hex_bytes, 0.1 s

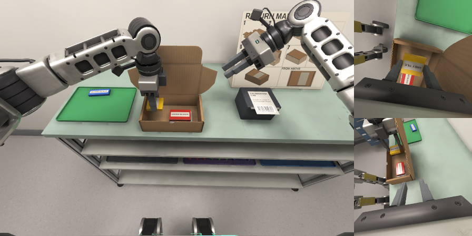R 168 272 418, -71 71 2, 2 0 100, 32. L -76 347 348, -1 100 0, 2 0 100, 54. Base. Head 0 52. Camera 444, 0 78 62, 100 0 0

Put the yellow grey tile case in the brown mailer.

800800800800800800B587ED8048E480C7FD8039A3800800800800800
